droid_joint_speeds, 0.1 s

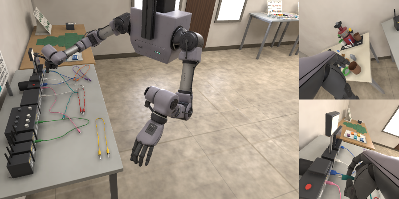R joints -11 61 96 28 -100 147, 336 -686 177, 25 -16 -96, -71 -70 -7, 0, tips 14 35 108, 22 54 109, 5 45 63, -12 43 56, -28 40 51. L joints 19 13 118 13 -99 6, 522 321 262, 0 0 -100, -100 0 0, 96, tips 15 12 123, 26 -106 124, 5 -106 125, -16 -106 122, -40 -102 103. Torso joints 587. Base. Camera 976 642 897, -68 -46 -57, -60 80 6

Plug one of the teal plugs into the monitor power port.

[0.27, -0.07, -0.58, -0.01, -0.08, -0.26, 1.00, 0.000, 0.000, 0.000, 0.000, 0.000, 0.000, 0.000, 0.000, 0.000, 0.000, 0.000, 0.000, 0.000, 0.000, 0.000, 0.00, 0.00, 0.00, 0.00, 0.00, 0.00, 0.00, 0.000, 0.000, 0.000, 0.000, 0.000, 0.000, 0.000, 0.000, 0.000, 0.000, 0.000, 0.000, 0.000, 0.000, 0.000, 0.000, 0.000, 0.000, 0.00]
